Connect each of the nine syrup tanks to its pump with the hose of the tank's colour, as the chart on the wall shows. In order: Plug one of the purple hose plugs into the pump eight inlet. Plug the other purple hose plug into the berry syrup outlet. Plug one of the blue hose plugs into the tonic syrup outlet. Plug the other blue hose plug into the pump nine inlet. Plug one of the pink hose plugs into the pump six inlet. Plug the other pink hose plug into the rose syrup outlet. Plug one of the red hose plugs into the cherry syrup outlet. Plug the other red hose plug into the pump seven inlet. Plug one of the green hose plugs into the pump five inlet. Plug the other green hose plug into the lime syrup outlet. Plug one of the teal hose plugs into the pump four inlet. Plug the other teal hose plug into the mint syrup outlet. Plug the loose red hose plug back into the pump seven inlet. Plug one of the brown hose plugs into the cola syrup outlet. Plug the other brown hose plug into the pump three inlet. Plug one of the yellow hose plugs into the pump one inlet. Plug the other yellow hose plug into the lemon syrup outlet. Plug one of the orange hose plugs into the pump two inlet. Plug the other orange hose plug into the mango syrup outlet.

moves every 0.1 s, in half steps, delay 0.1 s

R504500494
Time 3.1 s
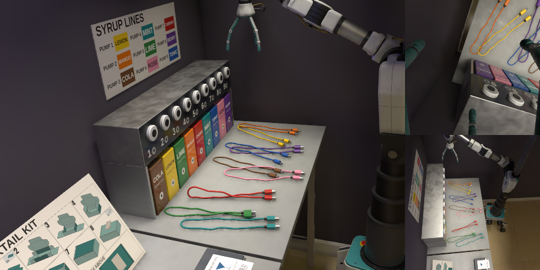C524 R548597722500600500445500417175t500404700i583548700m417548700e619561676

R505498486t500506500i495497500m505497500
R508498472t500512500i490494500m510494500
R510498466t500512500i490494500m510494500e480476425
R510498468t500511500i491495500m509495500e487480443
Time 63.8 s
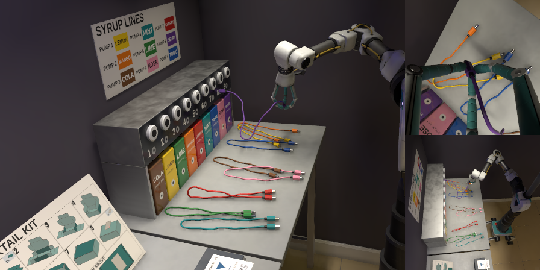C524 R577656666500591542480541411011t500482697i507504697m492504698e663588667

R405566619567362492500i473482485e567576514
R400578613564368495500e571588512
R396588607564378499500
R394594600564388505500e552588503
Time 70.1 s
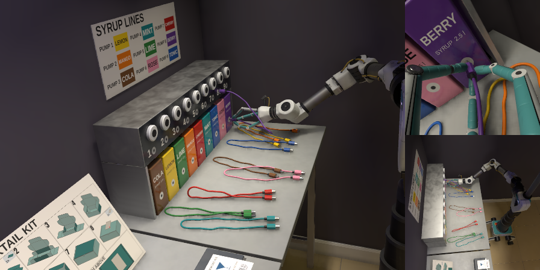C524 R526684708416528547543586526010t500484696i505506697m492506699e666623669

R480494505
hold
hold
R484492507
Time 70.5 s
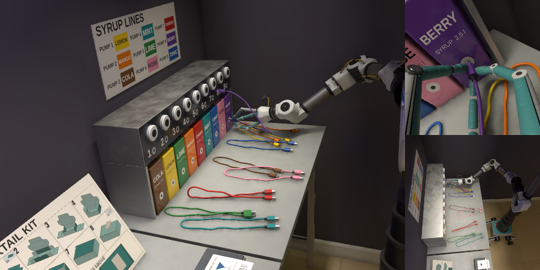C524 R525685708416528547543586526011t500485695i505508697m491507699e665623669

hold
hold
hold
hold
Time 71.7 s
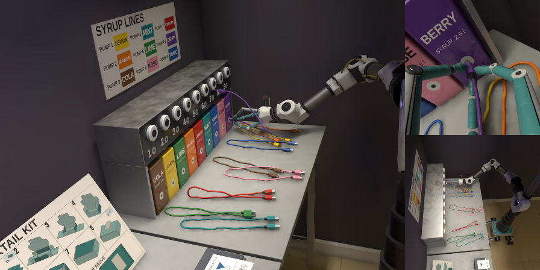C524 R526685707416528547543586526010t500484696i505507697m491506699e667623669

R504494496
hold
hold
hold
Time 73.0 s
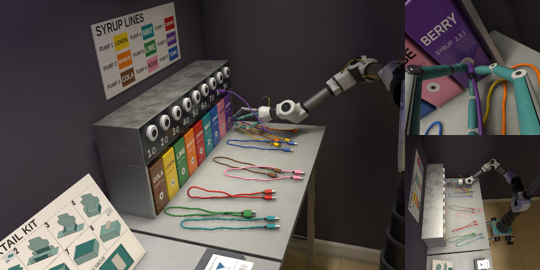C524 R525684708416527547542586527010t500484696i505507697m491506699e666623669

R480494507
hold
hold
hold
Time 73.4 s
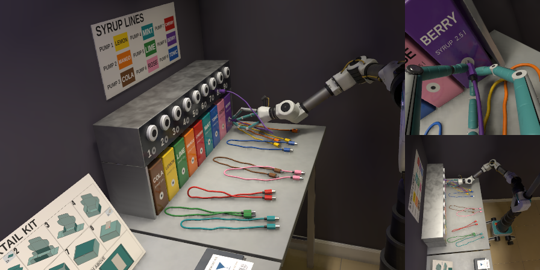C524 R525685708416527546542586527011t500486695i504509697m491507699e665624669

hold
hold
hold
R488492505
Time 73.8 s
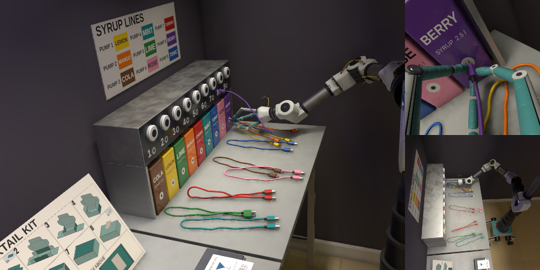C524 R525685708416527546542586527011t500486695i504509697m491508699e665624669

R494492502
R504494498e502492500
R512494495e510492501
R517494491
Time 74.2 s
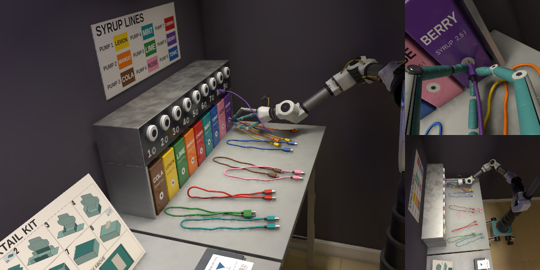C524 R525685708416527546542586527011t500486695i504509697m491507699e665624669

R515494491
hold
hold
hold
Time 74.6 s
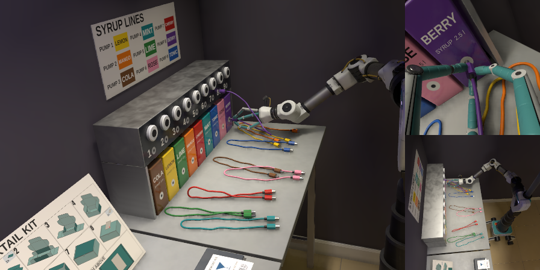C524 R527684708416527547542587527010t500484696i504507697m491506699e667622669

R502496496
hold
hold
hold
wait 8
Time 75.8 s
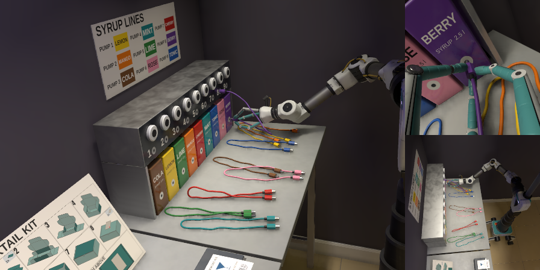C524 R527684708416527547542586527010t500484696i504507697m491506699e668622669

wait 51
R502494496498496496500
R502492498496492492500
R502490500495490488500
R502490502495488486500
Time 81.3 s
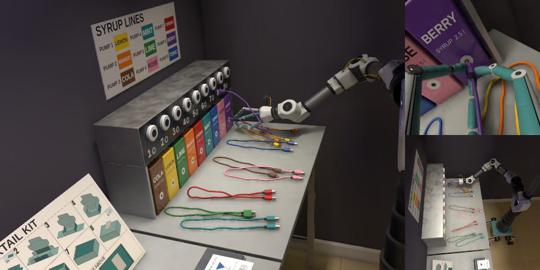C524 R527685707415528546543586527010t500484696i504507697m491506699e668622669

R500492500493486486500
R500490500495486486500
R500492498495490490500
hold
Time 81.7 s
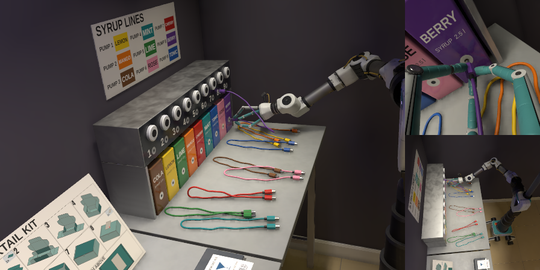C524 R527684708415536539548583527010t500484696i504507697m491506699e669619669

hold
hold
R500494496
hold
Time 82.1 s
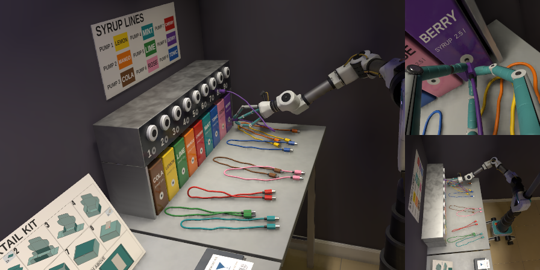C524 R527684708415539536549583527010t500484696i504507697m491506699e670618669

hold
hold
R500494494
hold
hold
R500494494
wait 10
R498494496
R496494498
hold
R494496498
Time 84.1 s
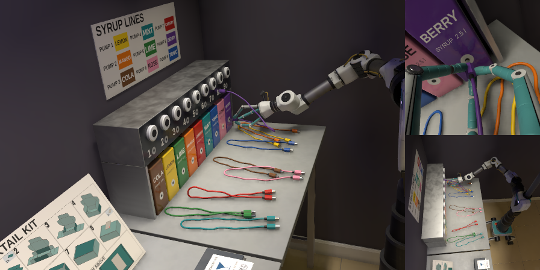C524 R527684708415539536549583527010t500484696i504507697m491506699e669618669

R494496498
R494494498
R494494498
R496494498
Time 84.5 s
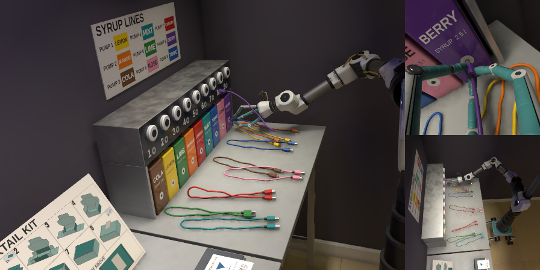C524 R526684708415539536549583527010t500484696i504507697m491506699e668618669

R496494498
hold
hold
hold
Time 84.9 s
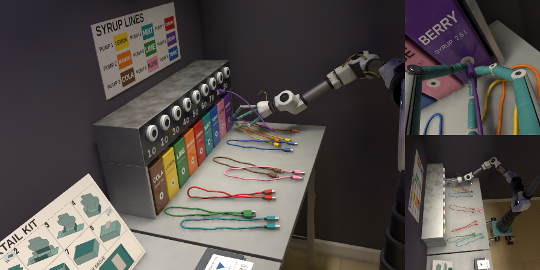C524 R525684709415539536549583527010t500484696i504507697m491506699e668618669

R498494498t500529488i464475477m541476474
R494494498t500531487i462474475m543475472
R492494500
R488494501
R484492503
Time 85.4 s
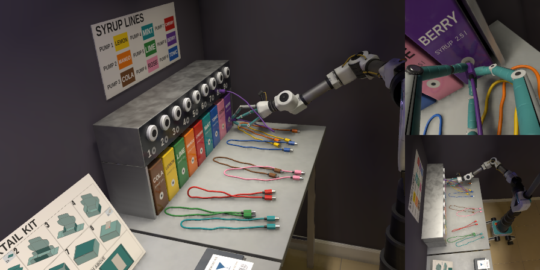C524 R525684709415539536549583527010t500484696i503507697m491505699e667618669

R480492505
R476492505
R478492505
R476492505
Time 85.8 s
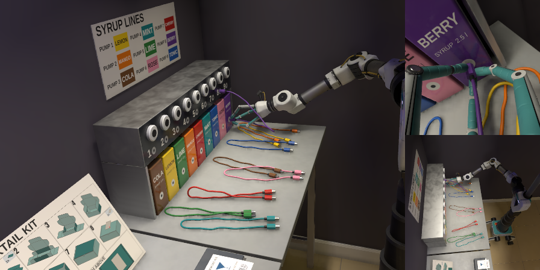C524 R523684709415539536549582527010t500485696i503508697m491506699e666619669

R474492507
hold
hold
R492494500
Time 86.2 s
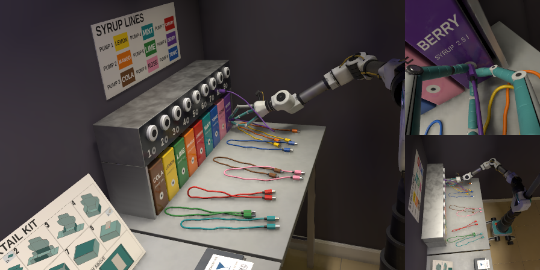C524 R522684710415539536549582527010t500486695i502509697m491507699e664619669

R498494498
R504496496
R508496494
hold
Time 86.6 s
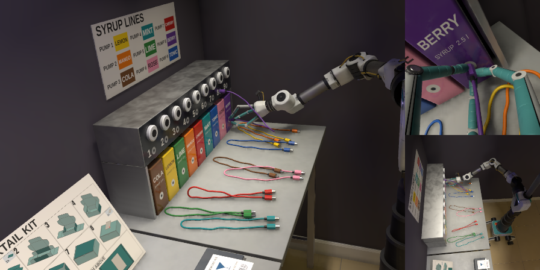C524 R522684710415539536549583527010t500486695i502509697m491507699e664619669

hold
hold
hold
R500494494
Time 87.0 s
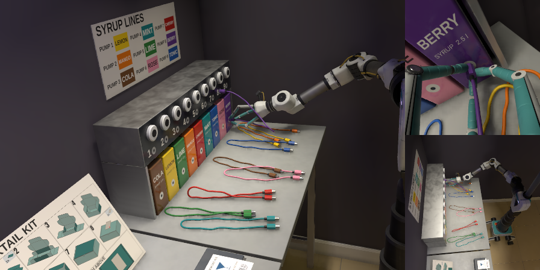C524 R522684710415539536549583528010t500485695i503508697m491506699e665619669

R498494494i464473476
Rt500521493i475480484m532481481
Rt500504500i499493497m508495494
Rt500492504i516503502m490505500
R498494496t500490504i519505503m487506501
Rt500490503i519505503m487507501
Ri507503502m494503501
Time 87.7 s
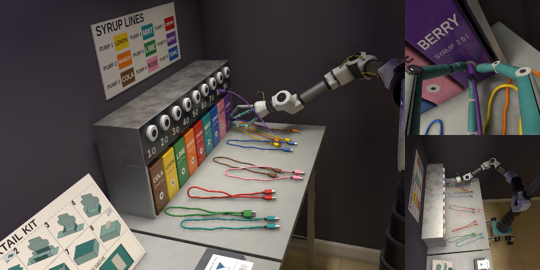C524 R522684710415539536549583527025t500481698i515510698m484510699e665619669

Rt500491502i501500500m499501500
R498490494t500491502i498500500m501499500
R509486488t500490503m501499500
R523478483
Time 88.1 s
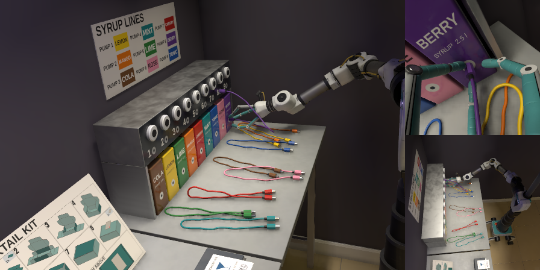C524 R523684710415539536549583527036t500479699i522512700m478513700e665619669

R539470476t500492502m501500500
R556466471t500499500
R572460466492504504500t500505499
R580454462482508505500t500507498i497498500m502499500
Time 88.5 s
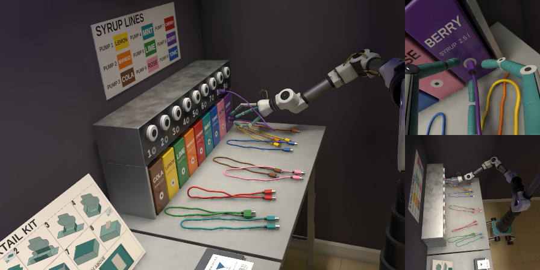C524 R526682708415539536549583528041t500469701i522513700m479512699e670616670

R580446460464516506500t500507498i495497499m505497499
R580442460448524503500t500517495i480488493m520488493
R576442462436532499500t500503499i496498499m503498499
R572446462430536494500t500498501i504503502m496503502
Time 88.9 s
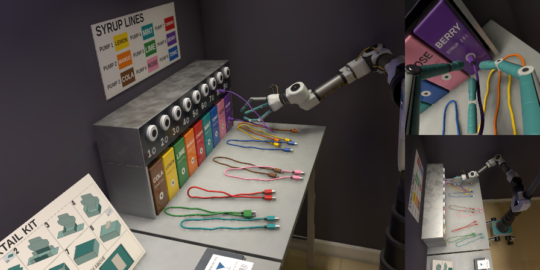C524 R539674703416542536548587511021t500481698i514508698m486508698e684611669

R570450460426540490500i510506504m490506504
R571450456423546488500
R575442450413558485500
R579430442405572481500
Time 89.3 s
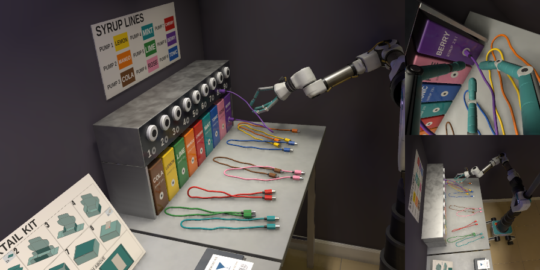C524 R551666698425557534548582469028t500479699i517510700m482510699e694608667

R580418434399584476500
R576412426401596471500
R567412417406606467500
R555420407414616461500
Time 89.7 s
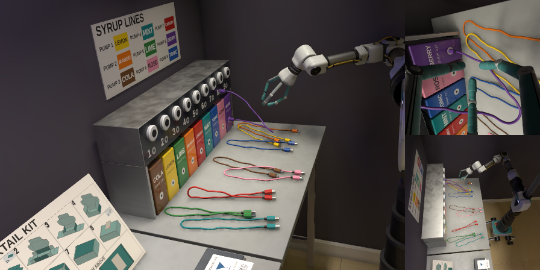C524 R564657690444579525531548418029t500479699i518510700m482510699e696604667

R544442396424622458500
R530472387434628454500
R518514391447632449500
R505552404457634446500
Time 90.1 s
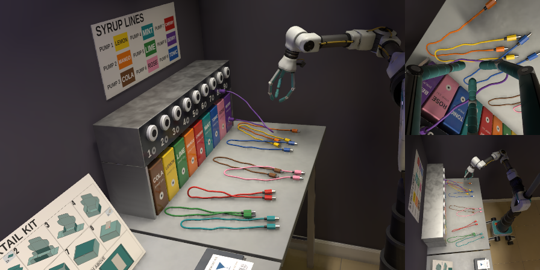C524 R573649677470594513486510401029t500479699i518510700m482510699e683592668

R496584424469632442500
R491604441479630441500e359476486
R488610457491626441500e357492482
R488606469501620444500e363500477
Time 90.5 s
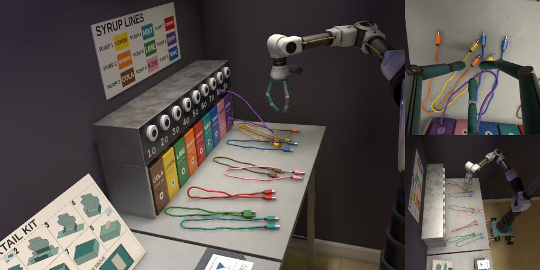C524 R576660661507600498421504439029t500479699i518510700m482510699e663585666

R489594479511614449500e379510475
R493576488518608457500e403512477
R496552492524600467500e439508483
R500534494525586479500
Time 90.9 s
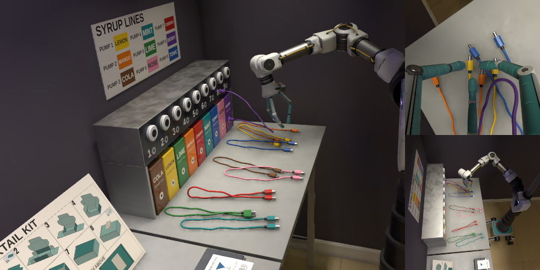C524 R576675657531594487405531496029t500479699i518510700m482510699e643585662

R500516496519558489500
hold
hold
hold
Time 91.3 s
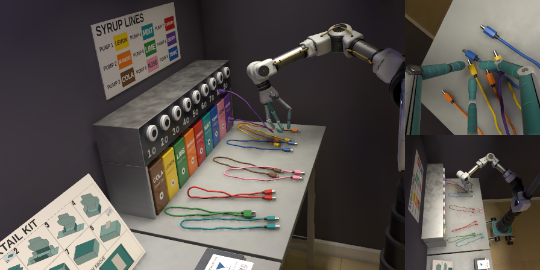C524 R576680656535592485414538534029t500479699i518510700m482510699e639585661

R502498496502500500500
hold
hold
hold
